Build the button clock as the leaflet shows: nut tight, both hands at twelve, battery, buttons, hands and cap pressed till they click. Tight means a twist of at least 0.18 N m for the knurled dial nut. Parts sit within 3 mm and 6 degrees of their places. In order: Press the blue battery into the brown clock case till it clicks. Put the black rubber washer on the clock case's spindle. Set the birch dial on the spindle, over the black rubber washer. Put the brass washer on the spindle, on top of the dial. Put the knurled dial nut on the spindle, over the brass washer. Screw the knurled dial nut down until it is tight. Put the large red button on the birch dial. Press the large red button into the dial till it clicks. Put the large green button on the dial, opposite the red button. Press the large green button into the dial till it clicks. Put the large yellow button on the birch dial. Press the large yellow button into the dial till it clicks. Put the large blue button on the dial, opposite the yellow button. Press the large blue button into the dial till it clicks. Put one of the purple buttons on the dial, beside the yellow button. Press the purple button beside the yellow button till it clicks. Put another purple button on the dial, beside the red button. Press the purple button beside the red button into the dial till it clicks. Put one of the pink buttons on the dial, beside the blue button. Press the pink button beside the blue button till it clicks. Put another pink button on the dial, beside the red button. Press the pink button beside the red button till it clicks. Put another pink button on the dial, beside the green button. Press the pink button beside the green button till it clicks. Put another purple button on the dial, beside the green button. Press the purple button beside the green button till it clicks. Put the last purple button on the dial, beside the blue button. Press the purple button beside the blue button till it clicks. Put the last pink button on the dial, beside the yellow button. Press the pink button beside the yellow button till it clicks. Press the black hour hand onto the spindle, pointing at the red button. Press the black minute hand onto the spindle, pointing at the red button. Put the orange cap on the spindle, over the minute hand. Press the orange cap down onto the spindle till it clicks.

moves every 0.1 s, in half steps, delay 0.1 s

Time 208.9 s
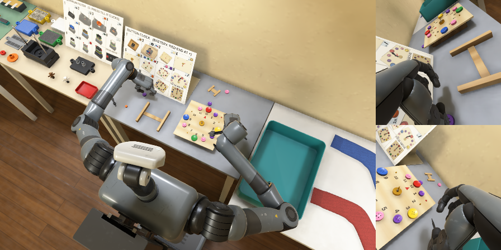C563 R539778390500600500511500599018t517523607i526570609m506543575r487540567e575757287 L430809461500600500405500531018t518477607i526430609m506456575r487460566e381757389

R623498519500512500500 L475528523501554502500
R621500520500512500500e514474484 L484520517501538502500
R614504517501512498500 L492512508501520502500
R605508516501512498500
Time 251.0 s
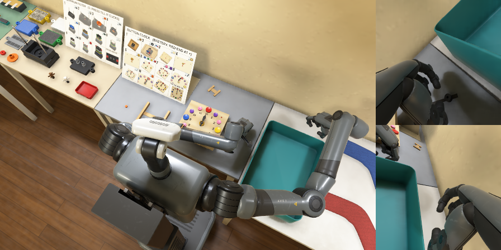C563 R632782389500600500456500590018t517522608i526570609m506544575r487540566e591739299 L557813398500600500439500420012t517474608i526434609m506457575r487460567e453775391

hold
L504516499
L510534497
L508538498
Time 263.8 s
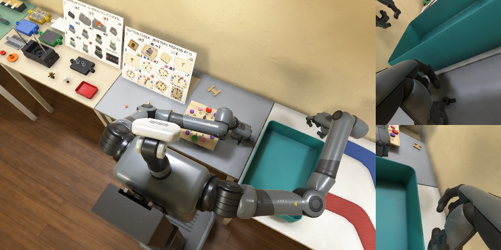C563 R632782388500600500456500590018t517522608i526570609m506544575r487540566e591739298 L554813390500600500401500511012t518474608i526434609m506456575r487460567e441769404

hold
L501516502
L499532502500502500500
L498536501
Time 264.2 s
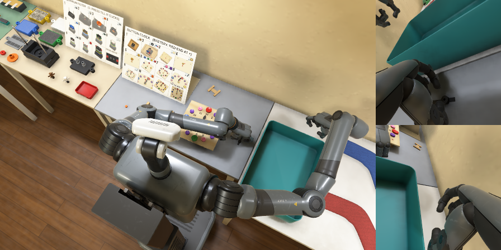C563 R632782388500600500456500590018t517522608i526570609m506544575r487540566e591739298 L554816391500600500401500512012t518474608i526434609m506456575r487460567e441770403

L500530500500502500500
L500518500
hold
Li500499501
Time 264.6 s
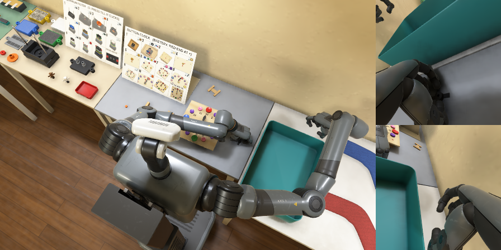C563 R632782388500600500456500590018t517522608i526570609m506544575r487540566e591739298 L554820391500600500401500513012t518474607i526434608m506456575r487460567e441771402

hold
Lt500498501i500502501
L498502501t500495501i500504501
L498500501
Li500505500
Li500505500
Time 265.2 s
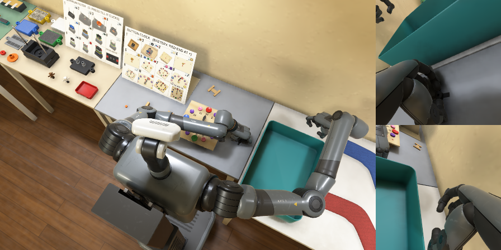C563 R632782388500600500456500590018t517522608i526570609m506544575r487540566e591739298 L553820391500600500401500513006t518470608i525438609m506456575r487460567e441771402

Lt500499500i500505500
L500500500t500502500i500501500
Lt500500499i500501499r500500499
Lt500498498i500503497m500500497r500500497
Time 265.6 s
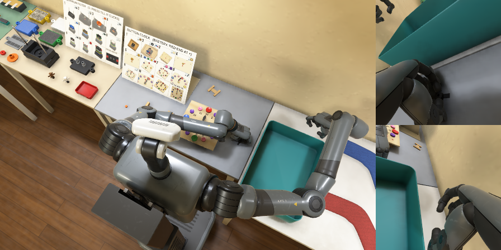C563 R632782388500600500456500590018t517522608i526570609m506544575r487540566e591739298 L553820391500600500401500512005t518470608i525441609m506456575r487460567e441771402

Lt501495498i500505497
Li500504498m500500497r500500497
Lt501494499i500505499m500500497r500500497
Lm500500497r500500497
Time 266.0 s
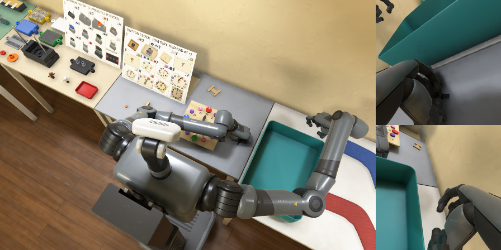C563 R632782388500600500456500590018t517522608i526570609m506544575r487540566e591739298 L553820391500600500401500512003t517469607i525442608m506456571r487460563e441771402

Li500506498m500500497r500500497
Lt501494498m500500497r500500497
Lm500500497
Lm500500497r500499497
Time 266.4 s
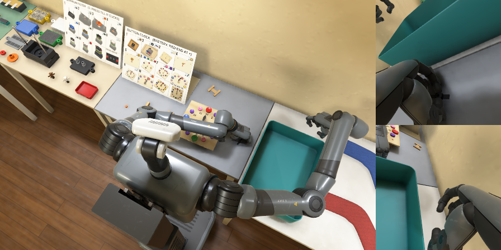C563 R632782388500600500456500590018t517522608i526570609m506544575r487540566e591739298 L553820391500600500401500512002t517468607i525442609m506456567r487460559e441771402

hold
Lm500499498
Lm500499498r500499499
L498494501
L492474502500498500500
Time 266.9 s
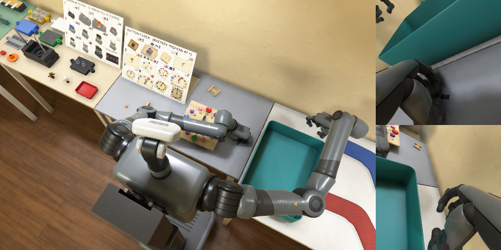C563 R632782388500600500456500590018t517522608i526570609m506544575r487540566e591739298 L553820391500600500401500512003t517468607i525442609m506455564r487458557e441771402

L485450506500494500500
L468420513500492500500
L451400519500490500500
L428410532501486502500
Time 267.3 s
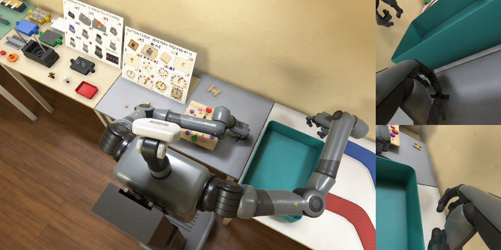C563 R632782388500600500456500590018t517522608i526570609m506544575r487540566e591739298 L550809392500600500400500509003t517468607i525442609m506455564r487458557e437769405

L404434542499484502500e413478525
L387462549498484501500
L379486553498484501500
L381502552499484502500
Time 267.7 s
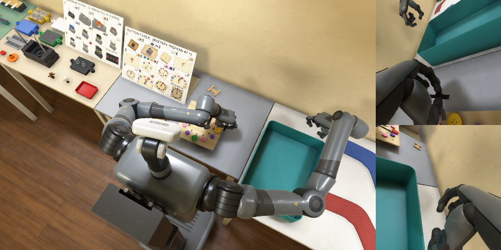C563 R632782388500600500456500590018t517522608i526570609m506544575r487540566e591739298 L531794401501600500400501497003t517468607i525442609m506455564r487458557e419765410

L390510547501486502500
L418520534501490502500
L447528520499494502500
L476520510499496502500
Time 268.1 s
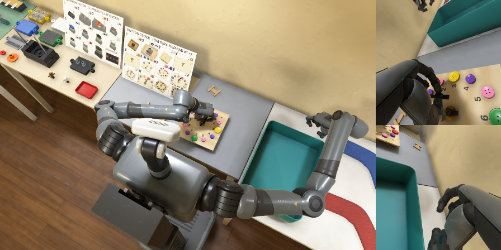C563 R632782389500600500456500590018t517522608i526570609m506544575r487540566e591739299 L507796411501600500401501487003t517468607i525442609m506455564r487458557e393761404

L493508504501498502500
hold
hold
L503510503
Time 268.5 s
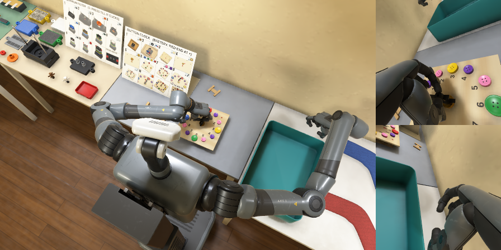C563 R632782388500600500456500590018t517522608i526570609m506544575r487540566e591739298 L505798412500600500401500486003t517468607i525442609m506455564r487458557e392761404

L506520507
L505520505
L502514501
L499508498
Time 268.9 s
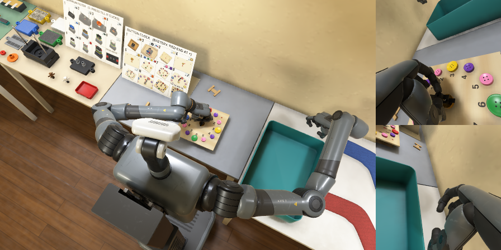C563 R632782388500600500456500590018t517522608i526570609m506544575r487540566e591739298 L506801413500600500401500486002t516468607i525443609m506455564r487458557e393762403

hold
hold
Lt503495499i500506497r500499500
L500500500
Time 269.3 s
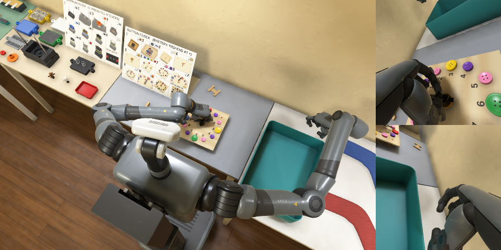C563 R632782388500600500456500590018t517522608i526570609m506544575r487540566e591739298 L506802412500600500401500486002t516468607i525443609m506455564r486458557e393762403

hold
L500504500
L498510501
L500514500
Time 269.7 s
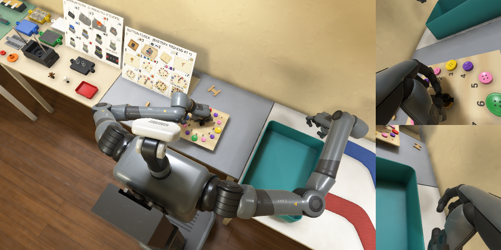C563 R632782388500600500456500590018t517522608i526570609m506544575r487540566e591739298 L506803412500600500401500486003t517468608i525443609m506455564r486457556e393762403

L500512500
L500508500
L500508500
hold
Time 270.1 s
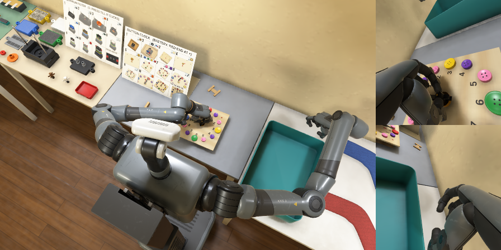C563 R632782388500600500456500590018t517522608i526570609m506544575r487540566e591739298 L506804412500600500401500486003t517469607i525443609m506455564r486457556e393763402

hold
L500500500
L498496499
L500496500
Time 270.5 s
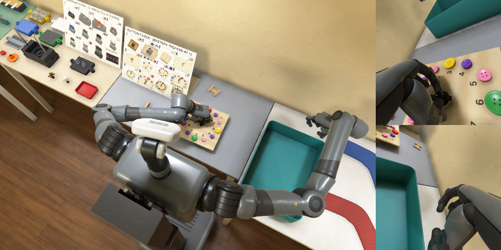C563 R632782388500600500456500590018t517522608i526570609m506544575r487540566e591739298 L506804412500600500401500486003t517469608i525443609m506455564r486457556e393763402

hold
hold
L500498500
hold
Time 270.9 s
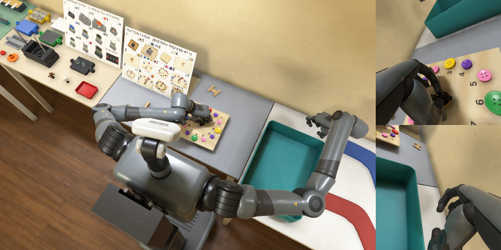C563 R632782388500600500456500590018t517522608i526570609m506544575r487540566e591739298 L506804412500600500401500486003t518469608i525443609m506455564r486457556e393763402

hold
Lt501497498i500503498
Lt500500499i500501500
Lt500501500i500499500
Lt500502500i500498500
Lt500502500i500497500
Lt500503500i500497500
Lt500504500i500493500m500501504r500502504
Lt500502500m500500506r500503506
Lt500500499m500500506r500502507
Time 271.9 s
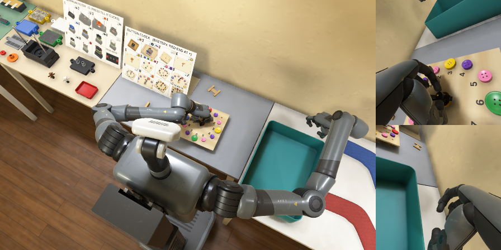C563 R632782388500600500456500590018t517522608i526570609m506544575r487540566e591739298 L506804412500600500401500486011t517474608i525437609m506456566r487458558e393763402

Lt500499500m500500506r500501506
L494488502500498500500t500499500m500500505r500500504
L486470504500494500500m500501504
L462466514500484500500r500500501
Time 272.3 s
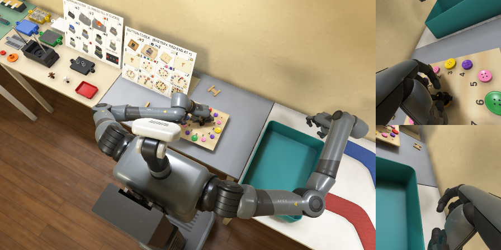C563 R632782389500600500456500590018t517522608i526570609m506544575r487540566e591739298 L505802413500600500401500484012t517474608i526434609m506456573r487460566e391761403

L427482528500470500500r500500501
L398500537500460500500m500500501
L387512540500454500500
L385518543500454500500
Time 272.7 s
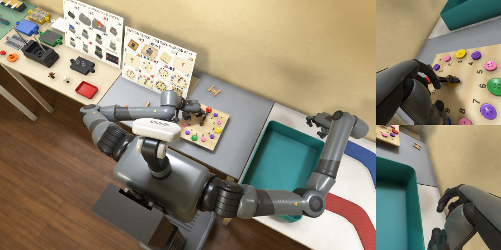C563 R632782388500600500456500590018t517522608i526570609m506544575r487540566e591739298 L488799419500600500408500461012t517473608i526434609m506457575r487460567e374755393

L385518541500454500500
L382518539501454502500
L382516537501454502500
L380514538500452500500
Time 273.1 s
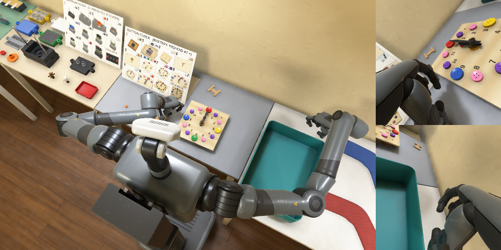C563 R632782389500600500456500590018t517522608i526570609m506544575r487540566e591739298 L462803428500600500426500432012t517473608i526434609m506456575r487460567e359744377

L381512535500452500500
L379512534501454502500
L379514534501454502500
L379514534501452502500
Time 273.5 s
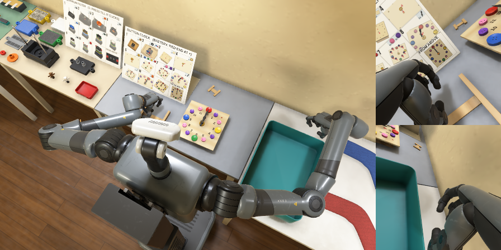C563 R632782388500600500456500590018t517522608i526570609m506544575r487540566e591739298 L440805434501600500450500413012t517473608i526434609m506456575r487460567e353740364

L379512534501452502500
L381514534501454502500
L386518532501456502500
L408524526501462502500
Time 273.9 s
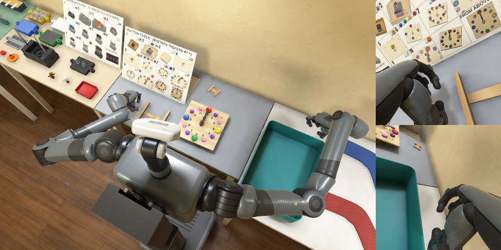C563 R632782388500600500456500590018t517522608i526570609m506544575r487540566e591739298 L411808442501600500487500401012t517473608i526434609m506456575r487460567e352743347

L439530518499472502500
L466524511500482500500
L486512504
L498504499501498502500
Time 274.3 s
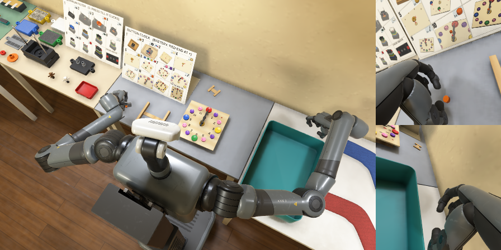C563 R632782389500600500456500590018t517522608i526570609m506544575r487540566e591739298 L399813446501600500505500400012t517473608i526434609m506456575r487460567e354747345

hold
hold
L503516503e500502508
L506532507
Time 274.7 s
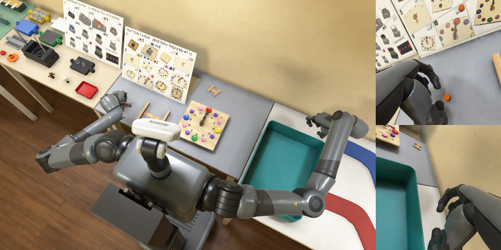C563 R632782388500600500456500590018t517522608i526570609m506544575r487540566e591739298 L399813446500600500505500400012t517473608i526434609m506456575r487460567e354748346

L503536505
L502530501
L500518500
hold
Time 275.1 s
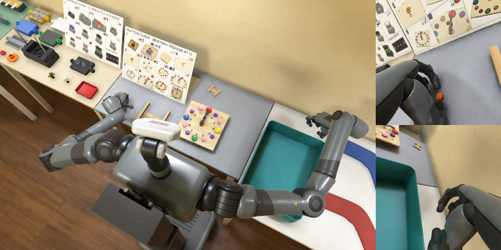C563 R632782389500600500456500590018t517522608i526570609m506544575r487540566e591739298 L400820447500600500505500400011t517473607i526435609m506456575r487460567e355751347

hold
hold
L501504498t500496500i499504500
L501500498
Li499505500
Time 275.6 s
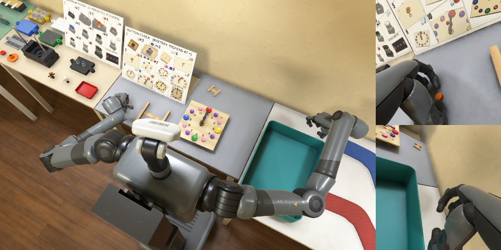C563 R632782388500600500456500590018t517522608i526570609m506544575r487540566e591740298 L400820446500600500505500400009t517472607i526436609m506456575r487460567e355751347

Lt500498500i499504500
Lt500498500i499504500
Li499504500
Lt500497500i499504500
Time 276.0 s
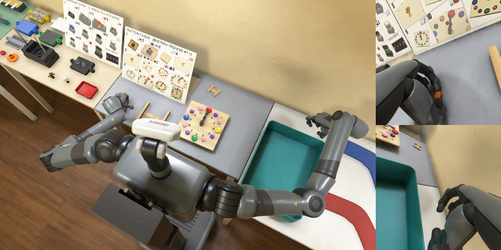C563 R632782388500600500456500590018t517522608i526570609m506544575r487540566e591739298 L400820446500600500505500400003t517469607i525441609m506456575r487460567e355751347

L500500500t500500499i500501499m500500499
Lt501498498i500502498m500500497r500500497
Lt501497498i500503498
Lt501497499i500503499m500500497r500500497
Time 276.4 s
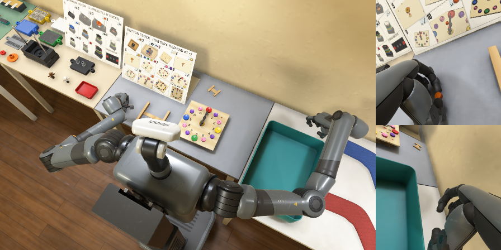C563 R632782388500600500456500590018t517522608i526570609m506544575r487540566e591739298 L400820446500600500505500400003t517469607i525442608m506456574r487460566e355751347

L500498500t500499500i500502500m500500497r500500497
Lm500500497
Lm500500497r500499498
Lt501498500
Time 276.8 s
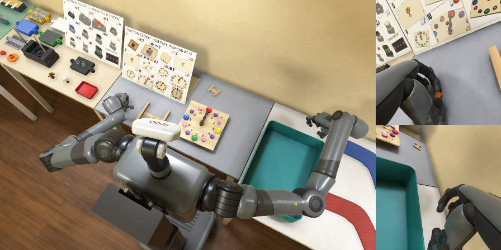C563 R632782388500600500456500590018t517522608i526570609m506544575r487540566e591739298 L400819446500600500505500400002t517468607i525442609m506456570r487460562e355751347

hold
hold
hold
L506474498500504500500
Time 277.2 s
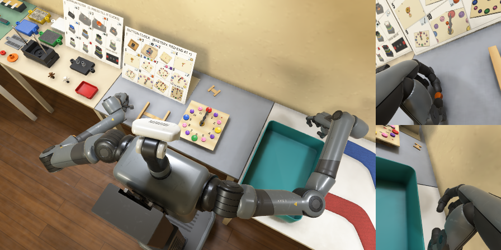C563 R632782388500600500456500590018t517522608i526570609m506544575r487540566e591739298 L400819446500600500505500400002t517468607i525442609m506456568r487459561e355751347

L516446498500508500500
L534416495500512500500
L556400493500514500500e485458523
L584412488500520500500e490462542
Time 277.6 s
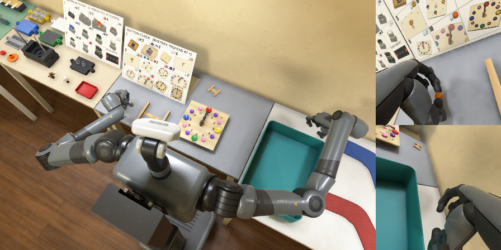C563 R632782388500600500456500590018t517522608i526570609m506544575r487540566e591739298 L405806446500600500498500400002t517468607i525442609m506456568r487459561e352743349

L608438486498522501500t500497500i500503499
L624464486498522501500t500496499r500500499
L630486484500522500500i500504498m500500499
L632498484499522498500t501496498m500499498r500499498
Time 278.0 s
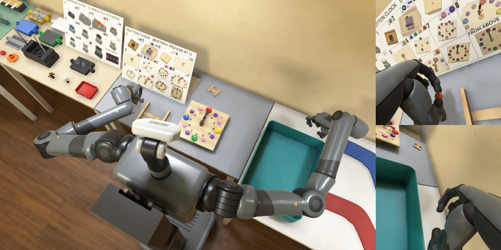C563 R632782388500600500456500590018t517522608i526570609m506544575r487540566e591739298 L430794443499600500483500402002t517468608i525443609m506456568r487459561e354741366

L632500484499522498500t501496498i500505497m500500497r500499498
L632500484499522498500m500500497r500499497
L633500479499522498500m500499498
L630500468499522498500m500499498
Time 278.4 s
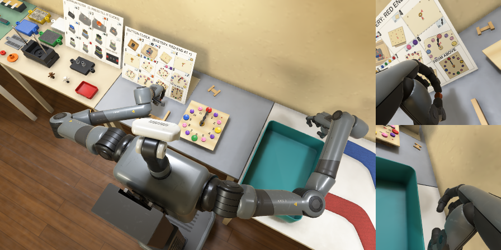C563 R632782388500600500456500590018t517522608i526570609m506544575r487540566e591739298 L458794439499600500467500406001t517468607i525443609m506456565r487458558e366749387

L628500454499522498500
L620498437499522498500
L613500425499522498500
L605502419500522500500
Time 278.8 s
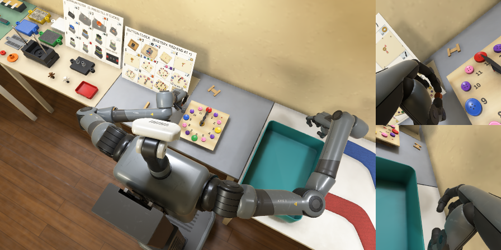C563 R632782389500600500456500590018t517522608i526570609m506544575r487540566e591739298 L482794430500600500454499411002t517468607i525443609m506455564r486458557e382760397

L592508424500520500500e582536522
L567518441499516498500e559524511
L542526464499512498500
L518518483
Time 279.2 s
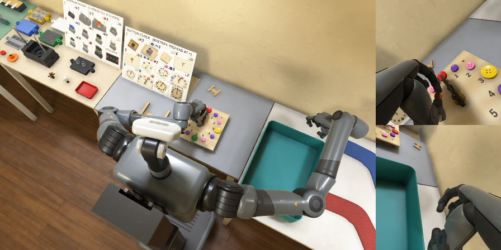C563 R632782388500600500456500590018t517522608i526570609m506544575r487540566e591740298 L503797413499600500441500419002t517468607i525443608m506455563r486458557e400769401

L505506495t501497500i500503499m500500501
Lt501498500i500502499m500501502r500500501
Lm500501503r500501502
Lm500501503r500501503
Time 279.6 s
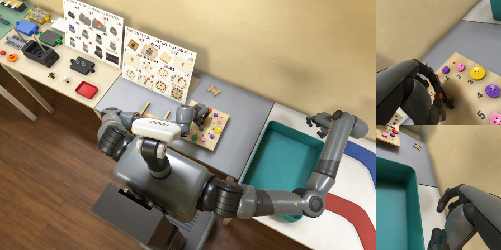C563 R632782388500600500456500590018t517522608i526570609m506544575r487540566e591740298 L504799412500600500440500420002t517468608i525443609m506456565r486458557e401769401

L501508502m500500503
L502514501
L504516501
L502512501
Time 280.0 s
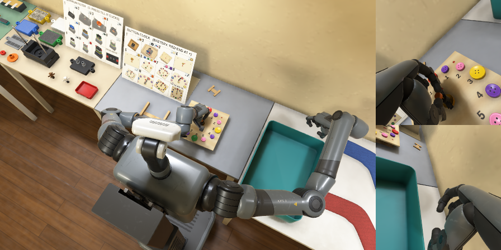C563 R632782388500600500456500590018t517522608i526570609m506544575r487540566e591740298 L505801412500600500440500420002t517468608i525443609m506456568r487458560e401770400

L500508500
hold
Lt501497499i500503499
Lm500500499
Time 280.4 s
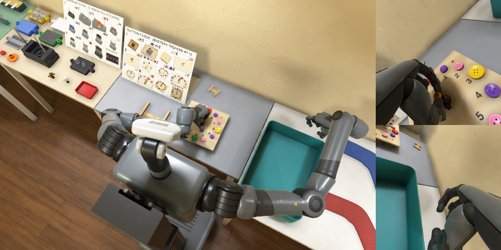C563 R632782388500600500456500590018t517522608i526570609m506544575r487540566e591740298 L505801412500600500440500420002t517468607i525443608m506456568r487458560e401770400

Lt501496499i500504499m500500498r500500499
L498500501t501496499m500500497r500499498
L498498499i500504498
Lm500499498r500499498
